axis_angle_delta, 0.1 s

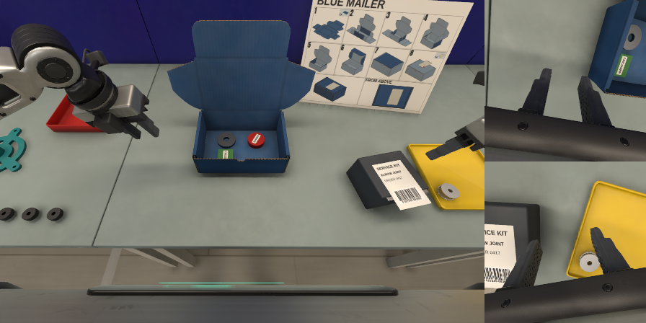R 394 -466 116, 17 9 -98, 47 -89 0, 62. L 416 219 147, 21 -17 -96, -1 -98 17, 35. Base. Head 0 57. Camera 110 0 503, 54 0 -84, 0 -100 0

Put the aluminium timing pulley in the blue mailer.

right position: -3.4 -4.3 -1.0; rotation: -0.05 0.05 1.00 10.5
left position: 0.0 0.0 0.0
